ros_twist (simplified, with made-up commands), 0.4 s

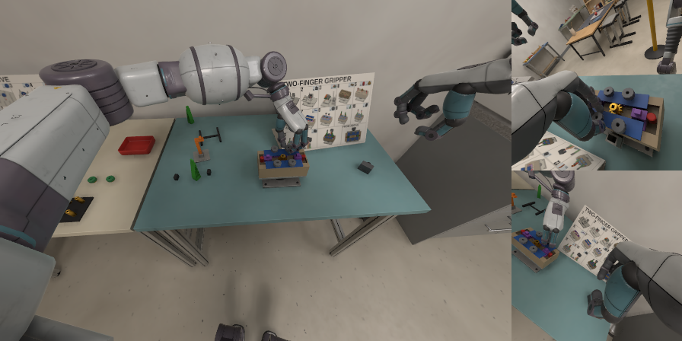R 614 -297 300, 0 -1 -100, 90 43 0, 13, tips 24 34 133, 26 82 135, 9 54 93. L 686 -17 131, 0 -3 -100, 51 86 -2, 16, tips 23 -39 153, 34 -75 155, 9 -77 154. Base. Head 11 51. Camera 202 15 561, 62 12 -77, 18 -98 0

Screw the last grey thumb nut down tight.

right_twist: {linear: {x: 0.000, y: 0.000, z: 0.000}, angular: {x: 0.00, y: 0.00, z: 0.00}}
right_gripper: {position: 0.014}
right_thumb: {thumb_x: 0.000, thumb_y: 0.000, thumb_z: 0.000}
right_index: {index_x: 0.000, index_y: 0.000, index_z: 0.000}
right_middle: {middle_x: 0.000, middle_y: 0.000, middle_z: 0.000}
left_twist: {linear: {x: -0.001, y: -0.002, z: -0.001}, angular: {x: 0.01, y: 0.01, z: -2.08}}
left_gripper: {position: 0.001}
left_thumb: {thumb_x: 0.000, thumb_y: -0.003, thumb_z: 0.000}
left_index: {index_x: 0.000, index_y: 0.000, index_z: 0.000}
left_middle: {middle_x: 0.000, middle_y: 0.000, middle_z: 0.000}
cmd_vel: {linear: {x: 0.000, y: 0.000}, angular: {z: 0.000}}
head: {pan: 0.00, tilt: 0.00}
